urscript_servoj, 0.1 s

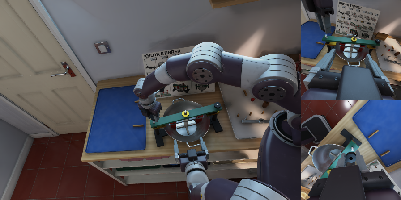R joints 5 52 17 65 -1 46 -80, 564 -235 207, -1 -1 -100, 97 -25 0, 31. L joints -26 13 84 71 -50 -58 10, 381 -130 228, 29 -87 -40, -95 -32 0, 94. Torso joints 909. Base. Camera 339 147 937, 29 -52 -80, -95 -26 -18
servoj([0.0870, 0.9061, 0.3011, 1.1306, -0.0096, 0.8071, -1.4016]) # right
rq_move(171) # right
servoj([-0.4575, 0.2239, 1.4639, 1.2315, -0.8727, -1.0128, 0.1803]) # left
rq_move(0) # left
set_torso([0.909])
set_base([0.000, 0.000, 0.0000])

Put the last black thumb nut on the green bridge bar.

servoj([0.0827, 0.9433, 0.2936, 1.0993, 0.0013, 0.8052, -1.4137]) # right
rq_move(255) # right
servoj([-0.4574, 0.2246, 1.4636, 1.2310, -0.8737, -1.0134, 0.1807]) # left
set_base([0.000, 0.000, 0.0002])
